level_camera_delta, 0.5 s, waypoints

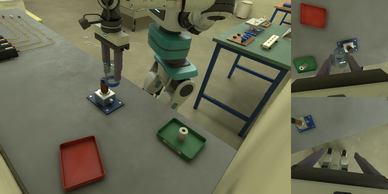R -136 314 946, 0 100 0, -36 0 93, 128. L -88 380 573, 0 100 0, -70 0 72, 54. Base. Camera 1417, 6 64 76, 100 -10 0

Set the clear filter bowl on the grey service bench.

R500500500 L563553425500540500488 B500500500
